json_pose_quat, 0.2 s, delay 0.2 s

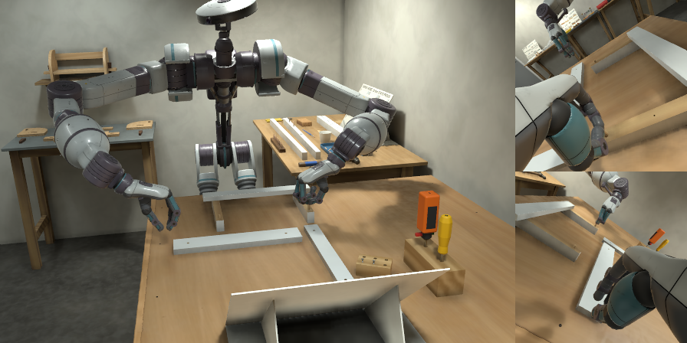R 738 -271 879, 0 20 -98, 0 98 20, 8, tips 22 44 154, 30 73 155, 6 72 154. L 634 212 851, 1 -10 -99, -12 99 -10, 0, tips 24 -50 132, 28 -63 134, 9 -54 81. Base. Camera 2153 -199 1496, -94 15 -31, 16 99 -3
{"right": {"position": [0.738, -0.271, 0.879], "rotation": [0.002, 0.001, 0.995, 0.099], "gripper": 0.008, "thumb": [0.022, 0.044, 0.154], "index": [0.030, 0.073, 0.155], "middle": [0.006, 0.072, 0.154]}, "left": {"position": [0.634, 0.212, 0.851], "rotation": [0.003, -0.060, 0.997, -0.050], "gripper": 0.000, "thumb": [0.024, -0.050, 0.132], "index": [0.028, -0.063, 0.134], "middle": [0.009, -0.054, 0.081]}, "base": [0.000, 0.000, 0.000]}

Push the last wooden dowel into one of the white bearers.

{"right": {"position": [0.739, -0.271, 0.879], "rotation": [0.001, 0.001, 0.995, 0.099], "thumb": [0.021, 0.044, 0.154]}, "left": {"position": [0.634, 0.212, 0.828], "rotation": [0.001, -0.060, 0.997, -0.049], "thumb": [0.028, -0.072, 0.119], "index": [0.033, -0.043, 0.120], "middle": [0.009, -0.055, 0.079]}}
